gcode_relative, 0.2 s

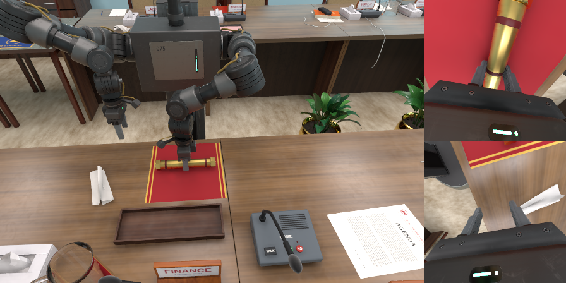R 373 -218 910, 0 0 -100, 100 2 0, 60. L 442 21 780, 0 0 -100, -100 -3 0, 36. Base. Camera 1151 100 1557, -73 3 -68, 4 100 0

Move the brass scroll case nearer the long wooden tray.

T1 G91 G1 X-2.7 Y12.1 Z-6.0 A0.0 B0.0 C0.0 S45.0
T2 G91 G1 X0.0 Y-0.2 Z0.4 A0.0 B0.0 C0.0 S52.1
